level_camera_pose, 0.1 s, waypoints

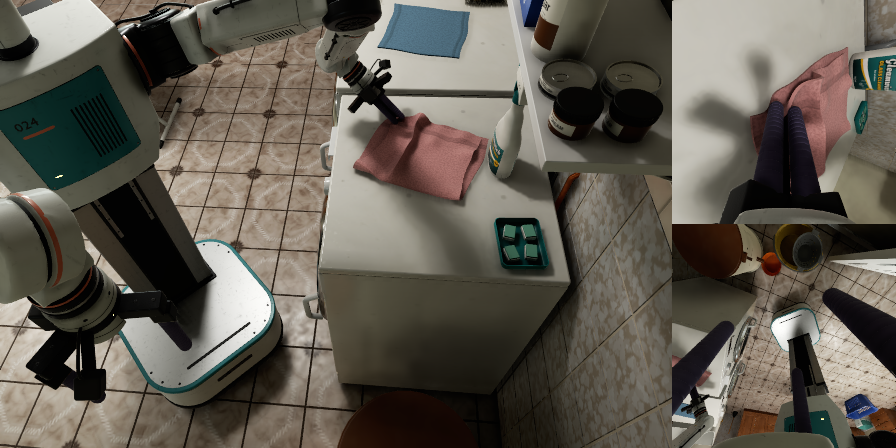R -292 577 227, -1 100 0, -44 0 -90, 116. L 120 915 1006, 67 69 -25, 62 -72 -32, 9. Camera 1789, -4 81 58, 100 5 0
R427644307499600500456500410116 L530729502567569475562428468009

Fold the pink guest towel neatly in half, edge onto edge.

L530729501567570475562428467006
